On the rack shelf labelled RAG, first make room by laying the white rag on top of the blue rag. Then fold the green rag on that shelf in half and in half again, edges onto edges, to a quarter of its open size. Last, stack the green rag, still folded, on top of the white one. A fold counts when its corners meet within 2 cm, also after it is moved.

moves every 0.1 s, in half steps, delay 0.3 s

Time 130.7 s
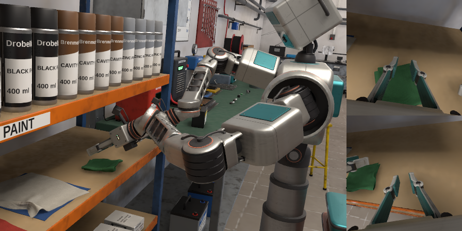C513 R469615604419559503503500600027e550535670 L443614568425555536543500590034e526579467

L530510447499456497500
L523508461499468497500
hold
hold
hold
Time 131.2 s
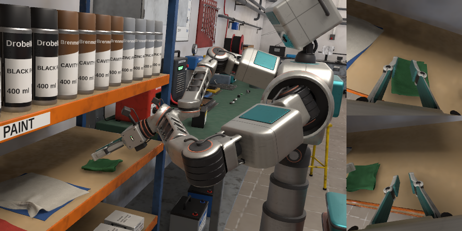C513 R469615604419559503503500600027e550535670 L449613556419557511514500599034e527582469

hold
hold
L496514494509498499495
L493528489516496497492
L492538487520496497500
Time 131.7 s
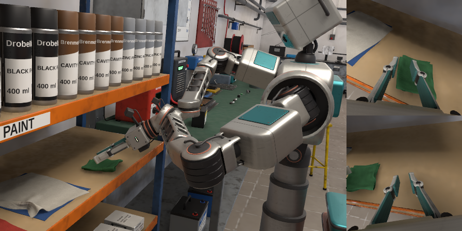C513 R469615604419559503503500600027e550535670 L450614554418557504505500600034e526583470

L493540489518498496500
L495536492
L497532497507500498500
hold
L500512500
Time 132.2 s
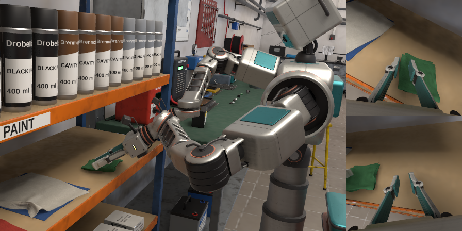C513 R469615604419559503503500600027e550535670 L449620552419558509503490599026e529584467

hold
hold
hold
hold
hold
hold
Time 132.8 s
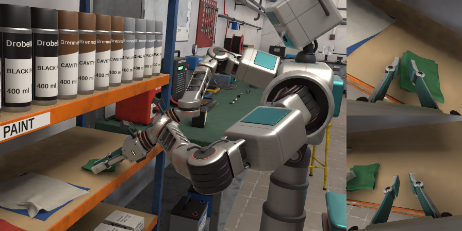C513 R469615604419559503503500600027e550535670 L449622552419558510503488599026e530585466

L501504503501500498492
L502504507501500498484
L500504511
L502504513500500500481
L500502513
L502506511
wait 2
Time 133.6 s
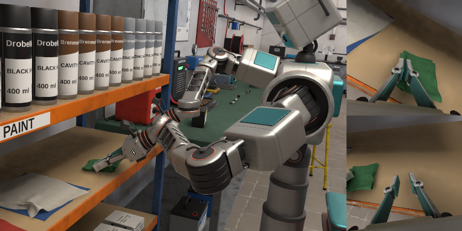C513 R469615604419559503503500600027e550535670 L449622553419558510503488599003e530585467

hold
hold
R470502483499490502500 L502492501514500497500
R442504466499482502500 L501474503527500497500
R420506452499474502500 L504458508537502498500
R415506448499470502500 L505446515542502502500
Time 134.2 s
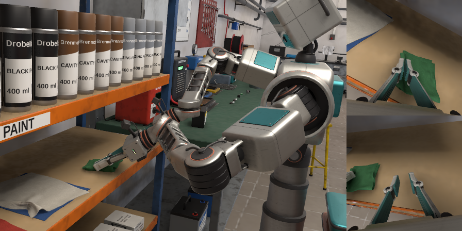C513 R469615604419559503503500600027e550535670 L449622554419558510503488599003e529586468

R420506452501470504500 L508442520540502506500
R427506456500472506500e494540476 L509442527536502507500
R435508462498476506500e496538477 L510444531531502507500
R442508466498478506500 L512450532528502506500
R446510468498478506500 L508462524519500505500
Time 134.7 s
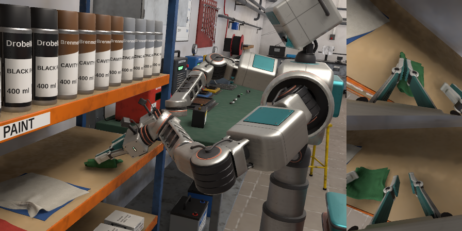C513 R456616596419558490488500599027e549543667 L450615556419554523504466594003e532583462

R449508471498480506500
R463506478499484504500
hold
R493500495
hold
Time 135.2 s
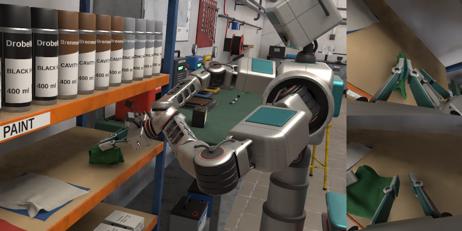C513 R443618589420555477473500596027e548550662 L451606561417546532506451587003e533583461

hold
hold
hold
hold
Re500512506
Re499520508
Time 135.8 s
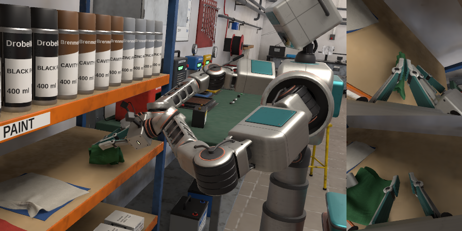C513 R441618587420554474469500595027e548552661 L451606561417546532506450587003e533583461

Re498530510
R492506493
R480512480
R476518472
R477522475
R485522484
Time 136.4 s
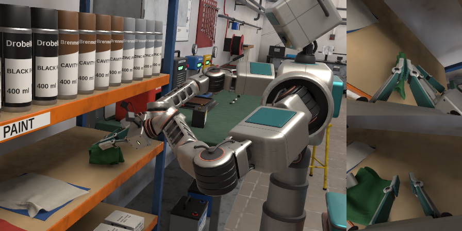C513 R441618587420555474469500595027e548556662 L451606562417546532506450587003e533583461

R492524493 L500500500
R497518497
R499512497
hold
hold
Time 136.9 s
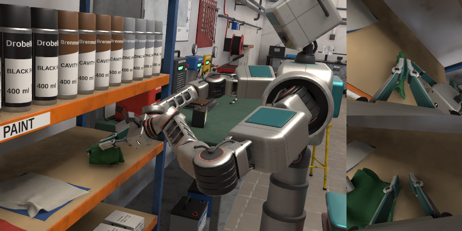C513 R437623583420555474469500595027e549562654 L451606561417546532506450587003e533583461

hold
R504506499 L497498501502498501500
R509506499 L497494503501496503500
R513506498 L495492507501494504500
R515506499 L495492507500494506500
R517506500 L495492509500494506500
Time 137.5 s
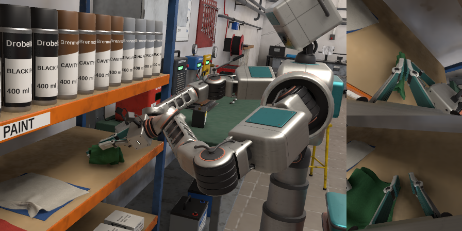C513 R437623583420554474469500595027e549562654 L451606561417546532506450587003e533583461

R516506502 L495492507501492504500
R516506502 L494492506501492504500
R515506499 L494492506501492504500
R515506499 L494492506500494506500
R515506499 L496492505500494506500
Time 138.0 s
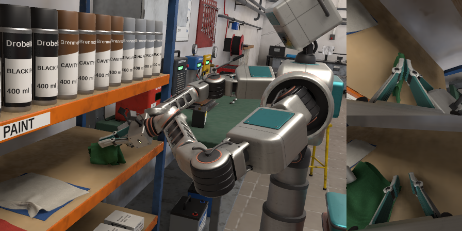C513 R440623582420554474469500595027e549561657 L450604563414543528503450587003e531586465

hold
R508506501 L499498504
hold
hold
hold
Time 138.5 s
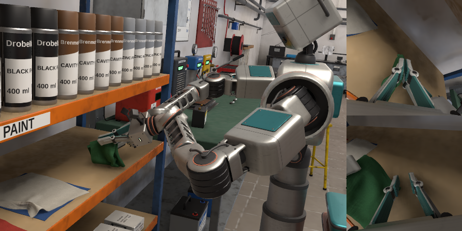C513 R442623582420554474469500595027e548561659 L450602564412540524502450587003e530588467

R493506502 L503504499501498498500
R484506503501498498500 L508508496501496496500
R475506504501496498500 L510510497502494494500
R470506506 L512512496500494494500
R472506507503496499500 L512514496500494494500
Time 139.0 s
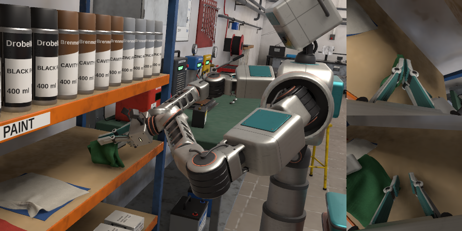C513 R442623582420554473469500595027e548561659 L450603564411540524501450587003e530589468

R475506506502494501500 L512518496500492494500
R482506504502494501500 L511528493501490492500
R488506504500492500500 L512538491502486490500
R492506504500492500500 L509546486500484489500
R492506504500492500500 L509548486502484490500
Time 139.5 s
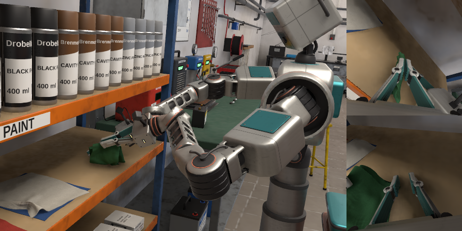C513 R437623583421554471465500594027e549562656 L452605563412543520495450586003e530590469

R494506504500492500500 L505550487501484492500
R495506502500492500500 L503550486501486492500
R495506502501492503500 L503548486500486494500
R495506502501492503500 L503546486501488496500
R497506503 L502534490501490498500
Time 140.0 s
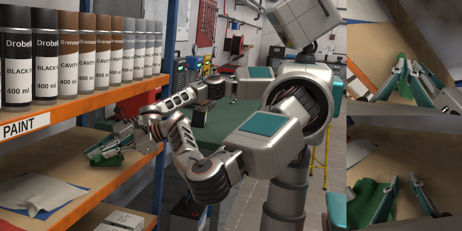C513 R435623584423553466460501592027e549563656 L454614561413549511483450585003e531595472

hold
hold
hold
hold
R499494502 L499498496501500498510
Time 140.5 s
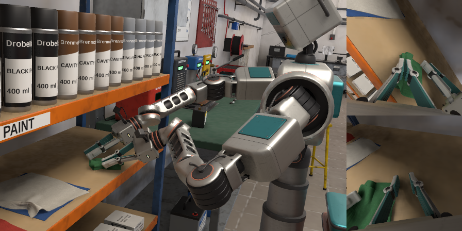C513 R435623584423552463456500590027e549564657 L455621558414550506476450583003e532599474

R505482504501504498500 L500496494501500498518
R525474513501512496500 L502492490
R551468525502522494500e496452547 L503490491500502500519
R576470538502532494500e500440559 L504478489494504500500
R590474545502538494500 L502466488487510500500
R597480555502542494500 L499450491477518498500
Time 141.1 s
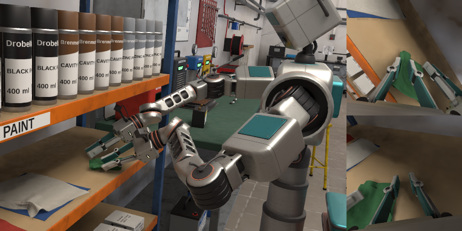C513 R437621585423554466459500591027e549562659 L455620557414551506476450583024e532598473

R602484560502542494500 L497444497471526498500
R604486565502542494500e506436530 L489452507470534500500
R599490566502540494500e508422513 L482470515473540503497
R574494548502530494500e506432500 L475486521477544504500
R542498530501518496500e505454498 L472492524479546505500
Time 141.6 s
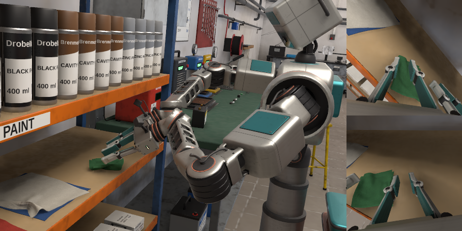C513 R455616595419557487484500599027e549551670 L455612556415553508485461591026e531592470

Re502478494 L472494524481548506500
L473496526481548506500e503460475
L473498526481548506500
L473500526481548506500
L475508529483548506500
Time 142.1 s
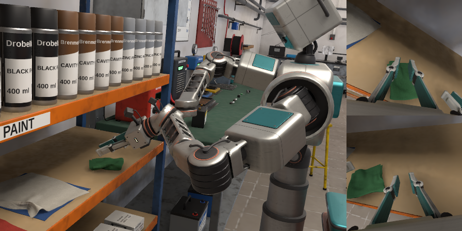C513 R466615602419558500500500600027e550540672 L450610560419553525514476596023e530584465

L474512531484548509500
L476518532486548510500
L476522532486550510500
L478524532486550510500
L478522530488548509500
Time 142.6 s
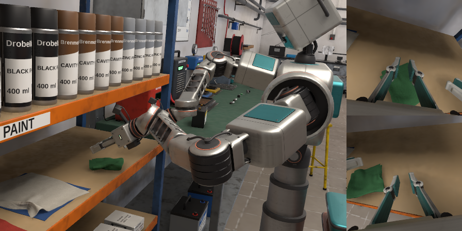C513 R466615602419559500500500600027e550539671 L444611567429554546549491587023e530578462

L484514522493534508500
hold
hold
hold
hold
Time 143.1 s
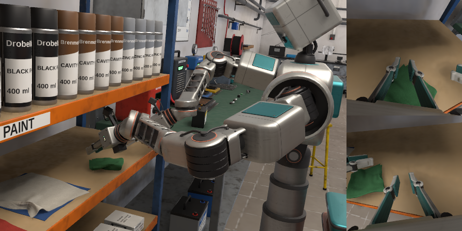C513 R466615602419559500500500600027e550539671 L440615572441554559570499571023e527575464

hold
L497510509499508497496
L493518519499514496494
L490524526502520494500
L490528526503520492500
L492524521502516494500
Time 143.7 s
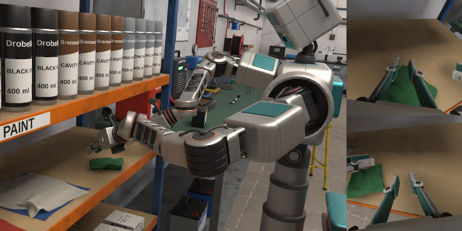C513 R466615602419559500500500600027e550539671 L440616573443555561573500568023e527574464

L495524513501512496500
L497522508
L499522504
L499518502
hold
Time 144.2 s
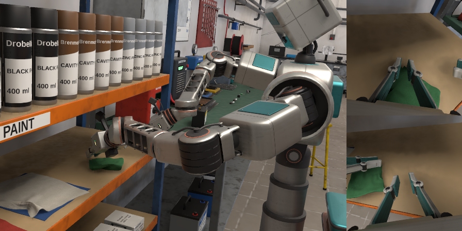C513 R466615602419559500500500600027e550539671 L438621577453556568580496559017e524574468

L500504500
hold
hold
L501496498500496500500
L501490496500494500500
hold
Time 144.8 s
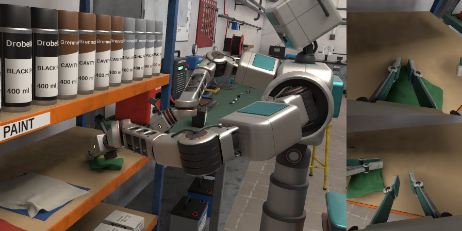C513 R466615602419559500500500600027e550539671 L438623577453556569581496559017e523575469

L502494494
L501504496
L501512496
hold
hold
